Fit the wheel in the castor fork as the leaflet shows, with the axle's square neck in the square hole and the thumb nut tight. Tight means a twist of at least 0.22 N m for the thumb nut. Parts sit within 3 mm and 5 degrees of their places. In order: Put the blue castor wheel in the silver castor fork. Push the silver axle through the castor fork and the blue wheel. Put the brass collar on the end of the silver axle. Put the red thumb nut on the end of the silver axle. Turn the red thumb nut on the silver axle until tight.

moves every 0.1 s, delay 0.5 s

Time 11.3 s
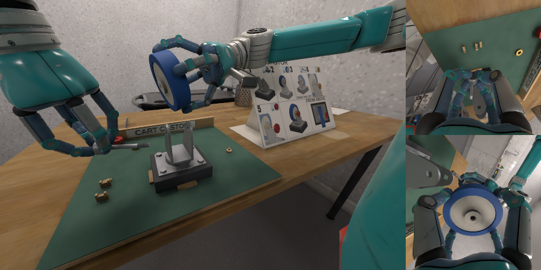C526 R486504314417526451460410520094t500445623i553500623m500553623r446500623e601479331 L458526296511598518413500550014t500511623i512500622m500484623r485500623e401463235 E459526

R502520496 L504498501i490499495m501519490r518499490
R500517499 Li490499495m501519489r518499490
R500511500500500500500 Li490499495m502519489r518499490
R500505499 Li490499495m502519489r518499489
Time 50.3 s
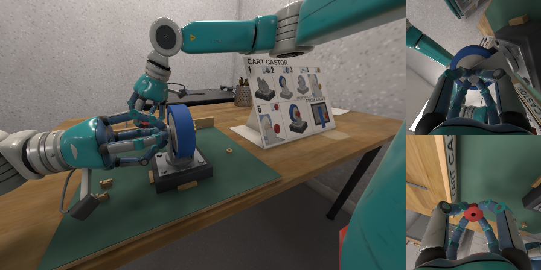C526 R459532341455589500488494401029t500480622i521500623m500522622r479500623e551480345 L480526304591500540508598482016t500515623i514500623m500486623r485500623e408526214 E459526

R526493493501491516500 Lt501487493i486499493m506518490r515499492
R526495491502492516500 Lt501487493i486499493m506518490r515499492
R526496489502492517500 Lt501487493i486499493m506518490r515499492
R525497486502491517500 Lt501487493i486499493m506518490r515499492
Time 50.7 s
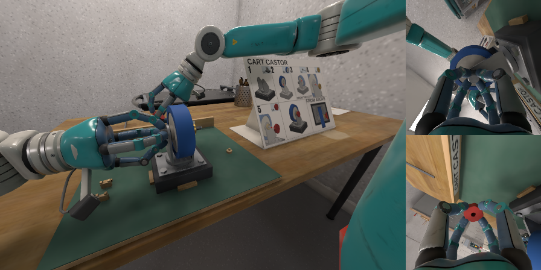C526 R471528342435576495502495400029t500480622i521500623m500522622r479500623e575480343 L479526304591500540508598482016t500515623i514500623m500486623r485500623e408526214 E459526

R524498484502491517500e532518478 Lt501487493i486499493m506518490r515499492
R524499481502491517500e528526476 Lt501487493i486499493m506518490r515499492
R523500479502491517500 Lt501487493i486499493m506518490r515499492
R523501479502491517500 Lt501487493i486499493m506518490r515499492
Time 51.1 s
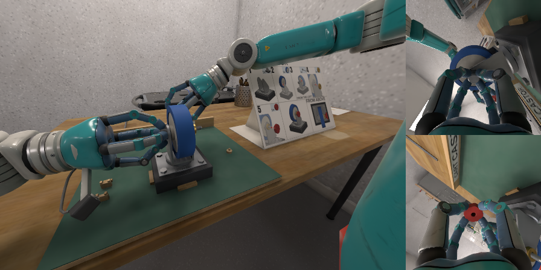C526 R482526338419558487515499401029t500480622i521500623m500522622r479500623e593478336 L480526304591499540508598482016t500515623i514500623m500486623r485500623e408526214 E459526

R523501480502492517500 Lt501487493i486499493m506518490r515499492
R523501479502492517500 Lt501487493i486499493m506518490r515499492
R522501479502492517500 Lt501487493i486499493m506518490r515499492
R519501481502492515500 Lt501487493i486499493m506518490r515499492
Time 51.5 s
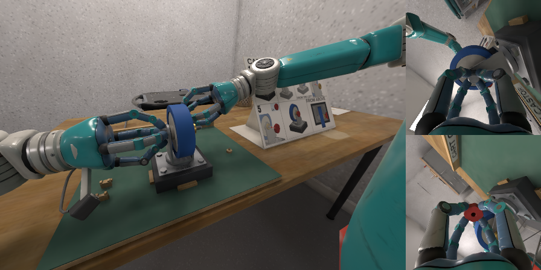C526 R492525331410537477527507404029t500480622i521500623m500522622r479500623e606485327 L480526304591499540508598482016t500515623i514500623m500486623r485500623e408526214 E459526

R513500484501494512500 Lt501487493i486499493m506518490r515499492
R504499489500496508500t500515493i475501486r524501487 Lt501487493i486499493m506518490r515499492
R496499493 Lt501487493i486499493m506518490r515499492
R494499496 Lt501487493i486499493m506518490r515499492
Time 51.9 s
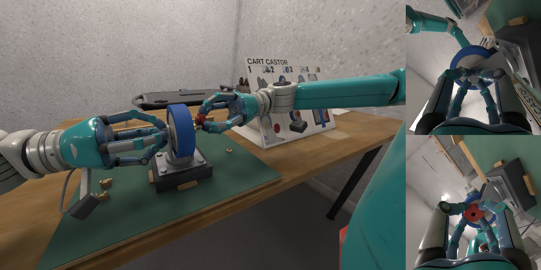C526 R502525322407514467535518408029t500480622i521500623m500522622r479500623e616503312 L479526304591500540508598482016t500515623i514500623m500486623r485500623e408526214 E459526

Lt501487493i486499493m506518490r515498492
R499499499 Lt501487493i486499493m506518490r515498492
Lt501487493i486499493m506518490r515498492
Lt501487493i486499493m506518490r515498492
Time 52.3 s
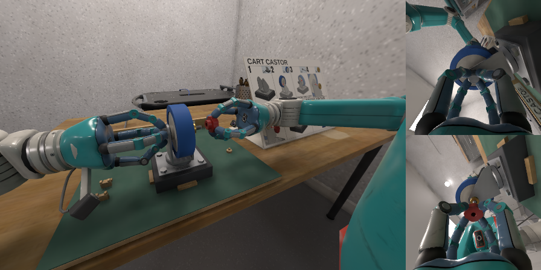C526 R506526316408500460539525411029t500480622i521500623m500522622r479500623e617513302 L479526304591500541508598482016t500515623i514500623m500486623r484500623e408526214 E459526

Lt501487493i486499493m506518490r515498492
Lt501487493i486499493m506518490r515498492
R499499499 Lt501487493i486499493m506518490r515498492
R498499499 Lt501487493i486499493m506518490r515498492
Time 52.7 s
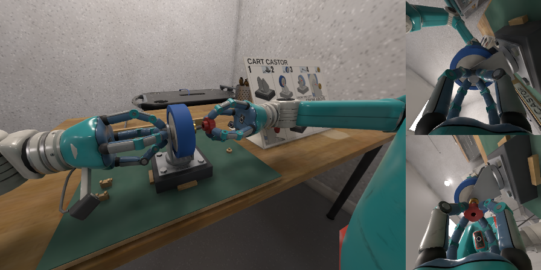C526 R504526315409500460539525411029t500480622i521500623m500522622r479500623e616514302 L479526304591500541508598482016t500515623i514500623m500486623r484500623e408526214 E459526

R498499498 Lt501487493i486499493m506518490r515498492
R498498498 Lt501487493i486499493m506518490r515498492
R497498498 Lt501487493i486499493m506518490r515498492
Lt501487493i486499493m506518490r515498492
R499498499 Lt501487493i486499493m506518490r515498492
Lt501487493i486499493m506518490r515498492
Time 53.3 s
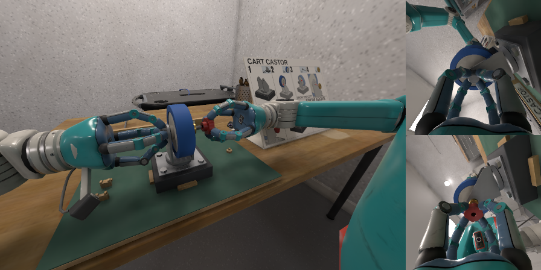C526 R504526315409500460539525411029t500480622i521500623m500522622r479500623e616515303 L479526304591500540508598482016t500515623i514500623m500486623r484500623e408526214 E459526

Ri475501486r524501487 Lt501487493i486499493m506518490r515498492
Ri475501486r524501487 Lt501487493i486499493m506518490r515498492
Ri475501486r524501487 Lt501487493i486499493m506518490r515498492
Ri475501486r524501487 Lt501487493i486499493m506518490r515498492
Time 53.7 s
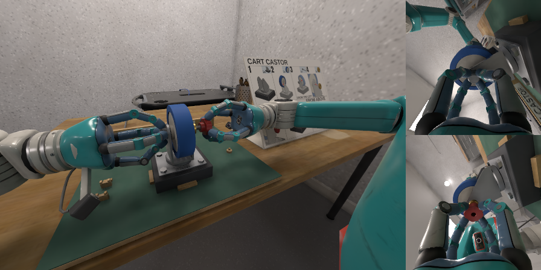C526 R503526315409500460539525411029t500480622i521500623m500522622r479500623e615515303 L480526304591500540508598482016t500515623i514500623m500486623r485500623e408526214 E459526

Ri475501486r524501487 Lt501487493i486499493m506518490r515498492
R499499499i475501486r524501487 Lt501487493i486499493m506518490r515498492
R497499498i475501486r524501487 Lt501487493i486499493m506518490r515498492
R496498498i475501486r524501487 Lt501487493i486499493m506518490r515498492
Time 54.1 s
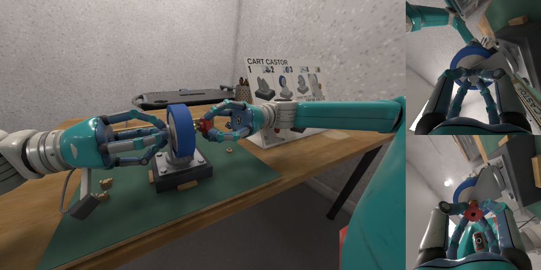C526 R502526314409500460539525411029t500480622i521500623m500522622r479500623e615515303 L480526304591500540508598482016t500515623i514500623m500486623r485500623e408526214 E459526

R497498498497500498500i475501486r524501487 Lt501487493i486499493m506518490r515498492
R498498499480500491500i475501486r524501487 Lt501487494i486499493m506518490r515498492
R500498499462500483500i475501486r524501487 Lt501487494i486499493m506518490r515498492
R500498499454500480500i475501486r524501487 Lt501487493i486499493m506518490r515498492
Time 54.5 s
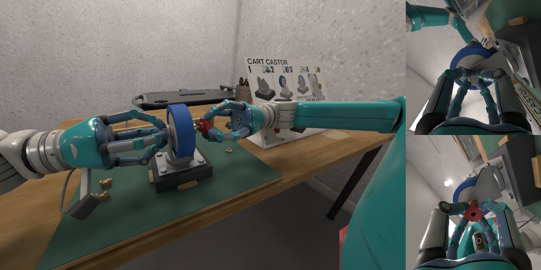C526 R502526314409500460539525411029t500480622i521500623m500522622r479500623e615515303 L480526304591500540508598482016t500515623i514500623m500486623r484500623e408526214 E459526

R500498499452500479500i475501486r524502487 Lt501487493i486499493m506518490r515498492
R499498500452500479500i475501486r524502487 Lt501487493i486499493m506518490r515498492
R499498499452500479500i475502486r524502487 Lt501487493i486499493m506518490r515498492
R500498499452500479500i475502486r524502487 Lt501487493i486499493m506518490r515498492
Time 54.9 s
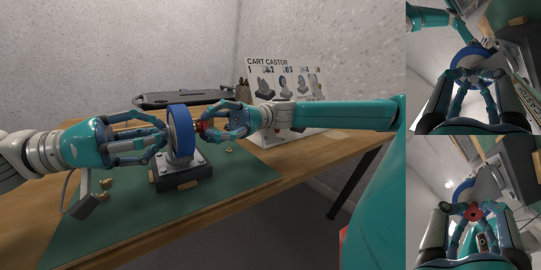C526 R501526314409500460540511409029t500480622i521500623m500522622r479500623e614514305 L479526304591500541508598482016t500515623i514500623m500486623r485500623e408526214 E459526

R500498499452500479500i475502486r524502487 Lt501487493i486499493m506518490r515498492
R500498499452500479500i475502486r524502487 Lt501487493i486499493m506518490r515498492
R500498500453500479500i475502486r524502487 Lt501487493i486499493m506518490r515498492
R499498500452500479500i475502486r524502487 Lt501487493i486499493m506518490r515498492
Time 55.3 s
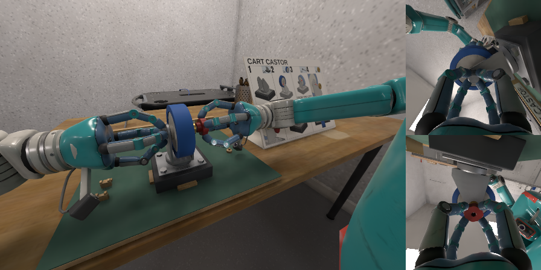C526 R501526314409500459532438428029t500480622i521500623m500522622r479500623e615504312 L479526304591500541508598482016t500515623i514500623m500486623r485500623e408526214 E459526

R499498499452500479500i475502486r524502487 Lt501487493i486499493m506518490r515498492
R500498499452500479500i475502486r524502487 Lt501487493i486499493m506518490r515498492
R500498500453500479500i475502486r524502487 Lt501487493i486499493m506518490r515498492
R499498500453500479500i475502486r524502487 Lt501487493i486499493m506518490r515498492
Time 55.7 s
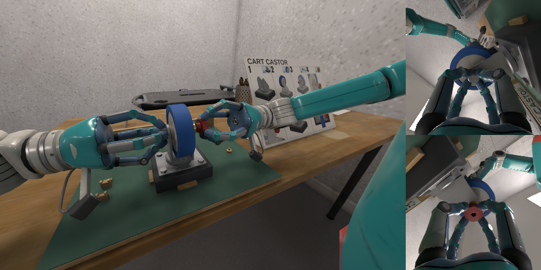C526 R501526313409500460505401490029t500480622i521500623m500522622r479500623e613495318 L479526304591500541508598482016t500515623i514500623m500486623r485500623e408526214 E459526

R499498500452500479500i475502486r524502487 Lt501487493i486499493m506518490r515498492
R500499500452500479500i475502486r524502487 Lt501487493i486499493m506518490r515498492
R499499500452500479500t500511495i481501490m500482491r518501491 Lt501487493i486499493m506518490r515498492
R499499500452500479500t500504499i493500498m500494498r507500498 Lt501487493i486499493m506518490r515498492
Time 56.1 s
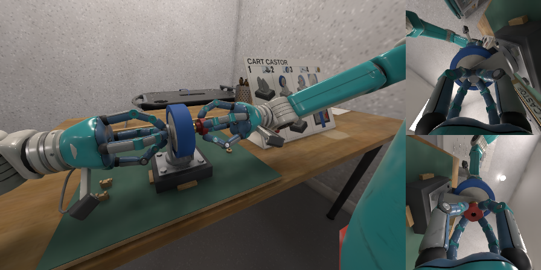C526 R501526313408500460474423558029t500480622i521500623m500522622r479500623e610488323 L479526304591500541508598482016t500515623i514500623m500486623r485500623e408526214 E459526

R500499500459500482500t500499500i501500500m500501500r499500500 Lt501487493i486499493m506518490r515498492
R500499500493500497500t500498500i502500500m500502500r498500500 Lt501487493i486499493m506518490r515498492
R499499500529501512500t500497500i503500500m500503500r497500500 Lt501487493i486499493m506518490r515498492
R500499499545501520500t500496500i504500500m500504500r496500500 Lt501487493i486499493m506518490r515498492
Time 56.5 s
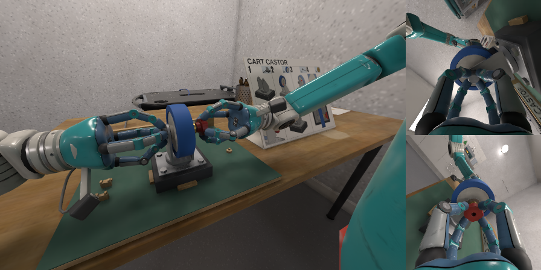C526 R501526314409500460460491591029t500480622i521500623m500522622r479500623e607483326 L479526304591500541508598482016t500515623i514500623m500486623r485500623e408526214 E459526

R500498499549500521500t500495500i506500500m500505501r494500500 Lt501487493i486499493m506518490r515498492
R500498499549500521500t500495500m500504500 Lt501487493i486499493m506517490r515498492
R501498499548499521500t500497500m500503500r497500500 Lt501487493i486499493m506517490r515498492
R501498499548499521500 Lt501487493i486499493m506517490r515498492
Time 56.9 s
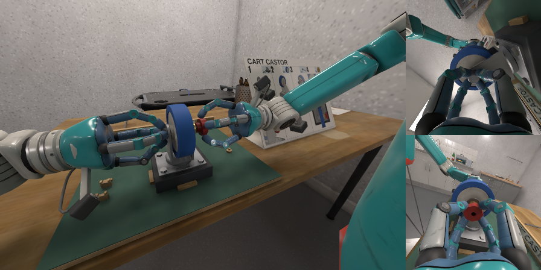C526 R501526314409500460463541583033t500477623i523500623m500524623r477500623e606481328 L479526304591500541508598482016t500515623i514500623m500486623r485500623e408526214 E459526

R500498499548500522500 Lt501487493i486499493m506518490r515498492
R500498499548500521500 Lt501487493i486499493m506517490r515498492
R501499500548500521500 Lt501487493i486499493m506517490r515498492
R501499499548500521500 Lt501487493i486499493m506517490r515498492
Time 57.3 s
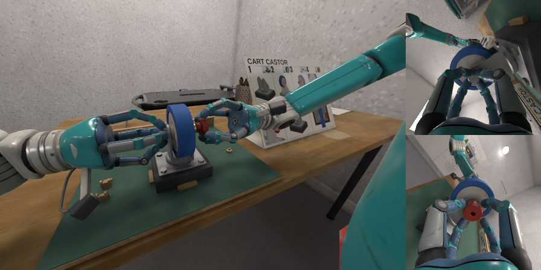C526 R500526314408500460462466586043t500472623i528500623m500528623r471500623e608484325 L480526304591500540508598482016t500515623i514500623m500486623r485500623e408526214 E459526

R500498499548500521500 Lt501487493i486499493m506517491r515498492
R500498499547500521500 Lt501487493i486499493m506517491r515498492
R500498500547500521500e505523485 Lt501487493i486499493m506517491r515498492
R501498500548500521500 Lt501487493i486499493m506518490r515498492
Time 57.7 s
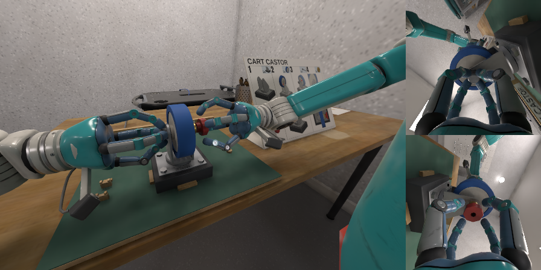C526 R501526313409500459483409538046t500470623i529500623m500529623r470500623e611490322 L480526304591500540508598482016t500515623i514500623m500486623r485500623e408526214 E459526

R501498499548500521500 Lt501487493i486499493m506518490r515498492
R500498499548500522500 Lt501487493i486499493m506518491r515498492
R500498500548500522500 Lt501487493i486499493m506517491r515498492
R501499500547500521500 Lt501487493i486499493m506518491r515498492
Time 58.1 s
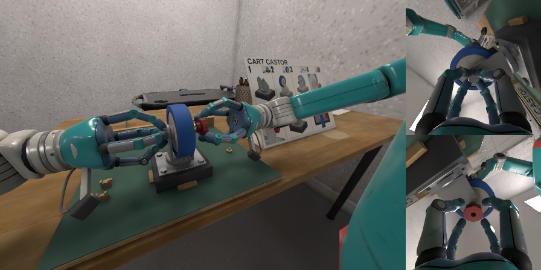C526 R501526313409500459514406468046t500470623i529500623m500529623r470500623e613497317 L479526304591500540508598482016t500515623i514500623m500486623r485500623e408526214 E459526

R500499499548500521500 Lt501487493i486499493m506518490r515498492
R500498499548500521500 Lt501487493i486499493m506518490r515498492
R500498499547500521500 Lt501487493i486499493m506517490r515498492
R500498499547500521500 Lt501487493i486499493m506517490r515498492
